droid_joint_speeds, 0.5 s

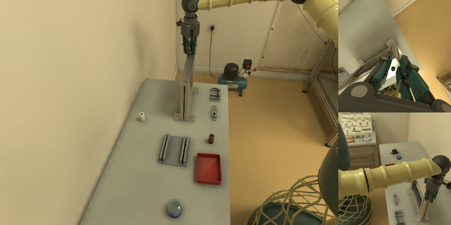R joints 122 54 55 85 109 84 -117, 811 -458 259, -1 0 -100, -63 -78 0, 19. Torso joints 630. Base. Camera 530 510 799, 28 -65 -71, -93 -36 -3

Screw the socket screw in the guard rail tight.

[-0.03, 0.00, 0.04, 0.00, -0.02, 0.01, -0.56, 0.83, 0.000, 0.000, 0.000, 0.000]
